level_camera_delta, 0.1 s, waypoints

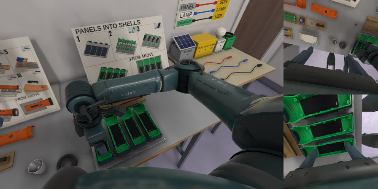R -142 439 217, 0 100 0, 44 0 -90, 89. L -344 232 126, 0 100 0, 90 0 44, 110. Base. Head -26 46. Camera 476, 0 72 70, 100 0 0

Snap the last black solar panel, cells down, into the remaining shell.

R500494500499500500501 L500500500 B500500500 E496498
